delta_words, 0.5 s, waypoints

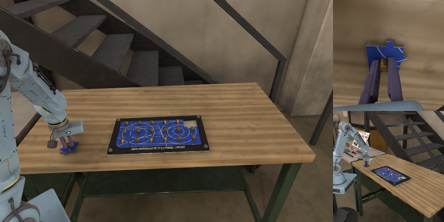R -410 569 632, -1 100 0, -94 0 -33, 13. Base. Camera 594, -2 56 83, 100 3 0

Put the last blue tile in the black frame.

R right 8 up 31 away 2 tipaway 0 close 13 B500500500
